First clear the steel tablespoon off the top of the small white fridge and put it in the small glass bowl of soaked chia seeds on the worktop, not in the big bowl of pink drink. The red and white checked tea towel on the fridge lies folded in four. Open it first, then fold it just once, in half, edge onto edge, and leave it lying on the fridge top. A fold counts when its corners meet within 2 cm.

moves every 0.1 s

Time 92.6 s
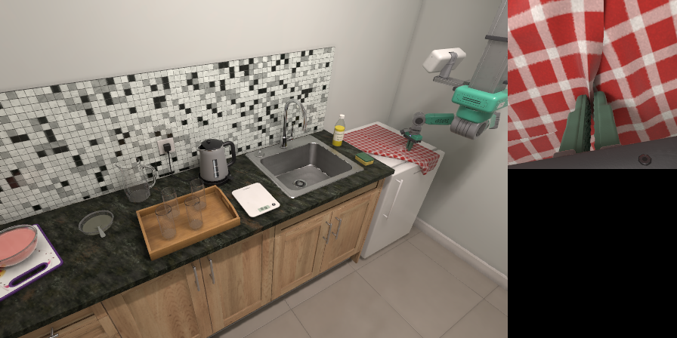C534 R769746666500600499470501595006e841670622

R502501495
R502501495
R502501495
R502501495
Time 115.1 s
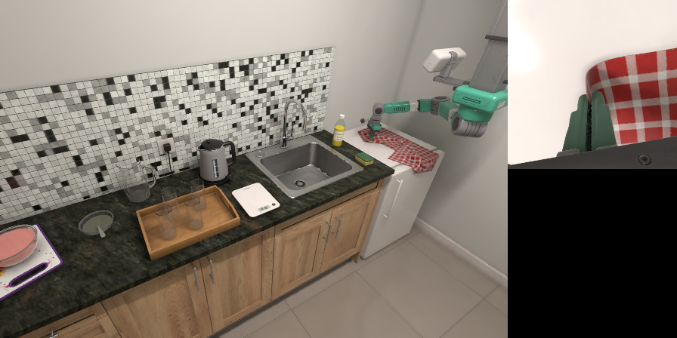C534 R711740691500600499495501600002e787661657

hold
R500498501
R503487507500503500500
R507474514500507500500
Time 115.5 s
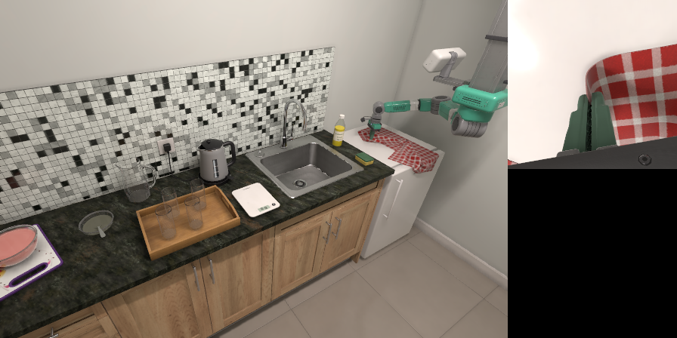C534 R711737693500600499498501600002e788660657

R511463521500511500500
R514460525500513500500e505478500
R516460530501515500500
R517462533501516500500
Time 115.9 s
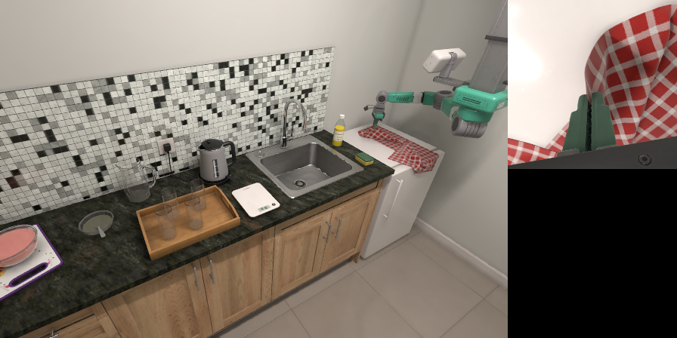C534 R717721703500600500517500599002e790653657

R518465535500517500500
R520469537500517500500
R521475540501518500500e491489501
R521483541502519500500e487491502
